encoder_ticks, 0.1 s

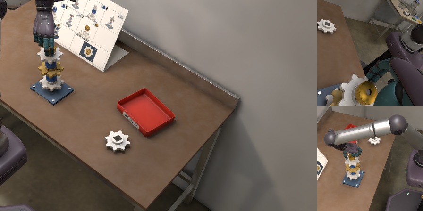R joints -34 42 -19 66 -2 107 156, 505 138 239, 0 -1 -100, -76 -65 0, 56, tips 15 11 124, 23 82 125, 6 82 125, -10 40 66, -21 39 60. Torso joints 692. Camera -409 -765 1320, 63 28 -73, 54 -83 15
1666,2529,1835,2799,2021,3268,3819,56,15,11,124,23,82,125,6,82,125,-10,40,66,-21,39,60,692

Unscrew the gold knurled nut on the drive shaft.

1668,2530,1837,2798,2022,3269,3817,46,15,16,124,23,77,125,6,77,125,-10,41,66,-21,39,60,692
